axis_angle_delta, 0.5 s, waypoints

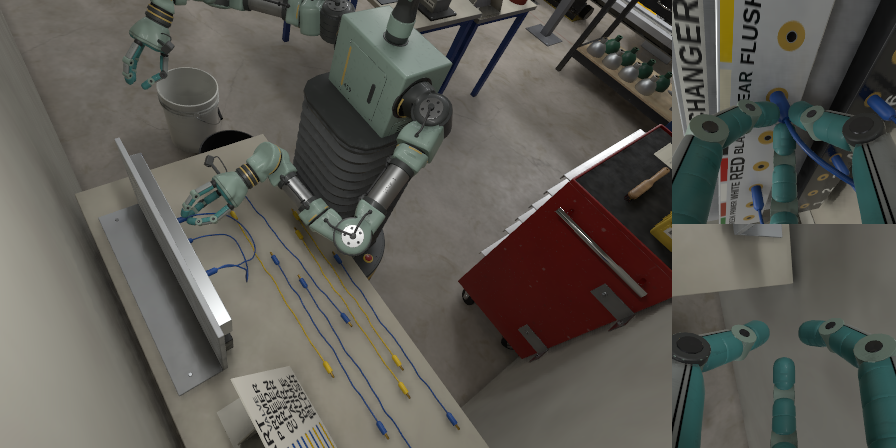R 613 -274 292, 58 26 -77, 74 -56 37, 26, tips 0 -21 147, 18 11 147, -18 11 146. L 649 94 189, 95 8 -29, -17 -67 -72, 7, tips 0 13 147, 11 -6 147, -9 -4 146. Base. Camera 794 625 1018, -45 -35 -83, -80 56 20

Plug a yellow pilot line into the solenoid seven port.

right position: 0.0 0.0 0.0; gripper: 2.7; thumb: 0.0 0.0 0.0; index: 0.0 0.0 0.0; middle: -0.1 0.0 0.0
left position: -5.9 -0.2 3.7; rotation: -0.18 0.69 -0.70 4.2; gripper: 2.6; thumb: 0.0 0.9 0.0; index: 0.7 -0.4 0.0; middle: -0.9 -0.6 0.0
base: 0.0 0.0 0.0
